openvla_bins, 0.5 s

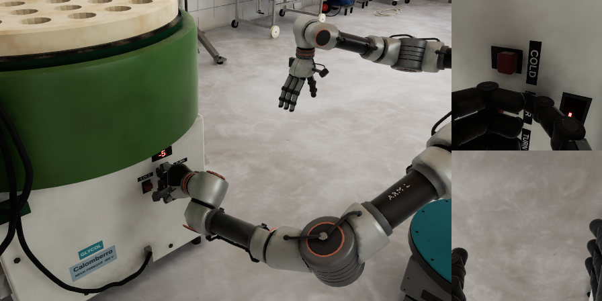R 254 -175 1371, 0 86 51, -73 35 -59, 126, tips 0 -75 145, 23 74 147, 0 74 147, -23 74 147. L -182 69 1137, -62 -10 78, -21 -94 -28, 0, tips 0 0 145, 23 -11 109, 0 -11 108, -23 -11 108. Camera 1020, 0 -86 -51

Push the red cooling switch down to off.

128 128 128 128 128 128 255 128 128 128 128 128 128 128 128 128 128 128 128 107 137 116 128 128 128 0 128 128 128 128 128 128 128 128 128 128 128 128
